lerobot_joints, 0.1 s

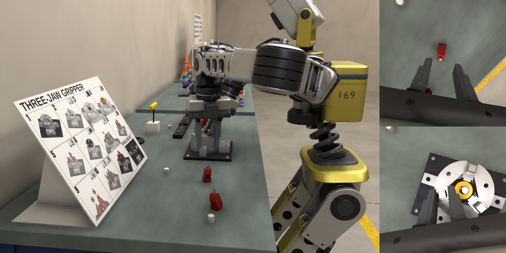R joints 97 20 -97 133 -116 80 88, 325 15 943, 41 23 -88, 49 -87 0, 18. L joints 119 67 -111 133 -78 86 -8, 315 237 970, 0 0 -100, -95 -30 0, 36. Torso joints 379. Base. Camera 242 1135 1257, 13 -96 -26, -99 -13 0
{"right_j1.pos": 97.3, "right_j2.pos": 19.6, "right_j3.pos": -96.9, "right_j4.pos": 133.4, "right_j5.pos": -116.1, "right_j6.pos": 80.0, "right_j7.pos": 88.1, "right_grip.pos": 16, "left_j1.pos": 119.1, "left_j2.pos": 66.6, "left_j3.pos": -111.3, "left_j4.pos": 133.1, "left_j5.pos": -77.9, "left_j6.pos": 86.4, "left_j7.pos": -8.5, "left_grip.pos": 33, "t1.pos": 378.6, "forward.pos": 0.0, "left.pos": 0.0, "turn_left.pos": 0.0}

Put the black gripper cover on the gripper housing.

{"right_j1.pos": 97.8, "right_j2.pos": 19.7, "right_j3.pos": -96.2, "right_j4.pos": 133.4, "right_j5.pos": -115.2, "right_j6.pos": 80.2, "right_j7.pos": 87.9, "right_grip.pos": 24, "left_j1.pos": 119.1, "left_j2.pos": 66.7, "left_j3.pos": -111.3, "left_j4.pos": 133.1, "left_j5.pos": -77.9, "left_j6.pos": 86.4, "left_j7.pos": -8.5, "left_grip.pos": 33, "t1.pos": 378.7, "forward.pos": 0.0, "left.pos": 0.0, "turn_left.pos": 0.0}
